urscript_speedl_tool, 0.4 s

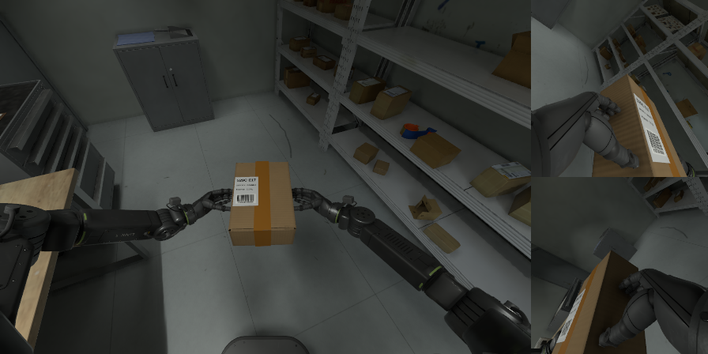R 95 554 388, -100 1 -1, -1 31 95, 74, tips 10 -3 104, 17 83 105, 1 84 104, -10 84 102, -23 82 89. L -113 554 385, 100 0 1, 1 -31 -95, 73, tips 9 1 105, 17 -82 105, 2 -87 104, -11 -83 102, -23 -82 89. Base. Head 0 49. Camera 1546, 0 75 66, 100 0 0

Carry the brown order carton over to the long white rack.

speedl(in_tool([0.000, 0.001, -0.001, 0.00, 0.00, 0.00]), a=5) # right
rq_move(25) # right
set_thumb([0.000, 0.000, 0.000]) # right
set_index([0.000, 0.000, 0.000]) # right
set_middle([0.000, 0.000, 0.000]) # right
set_ring([0.000, 0.000, 0.000]) # right
set_little([0.000, 0.000, 0.000]) # right
speedl(in_tool([0.000, 0.000, 0.001, 0.00, 0.00, 0.00]), a=5) # left
rq_move(21) # left
set_thumb([0.000, 0.000, 0.000]) # left
set_index([0.000, 0.000, 0.000]) # left
set_middle([0.000, 0.000, 0.000]) # left
set_ring([0.000, 0.000, 0.000]) # left
set_little([0.000, 0.000, 0.000]) # left
set_base([0.136, -0.207, -0.658])
set_head([0.00, 0.00])
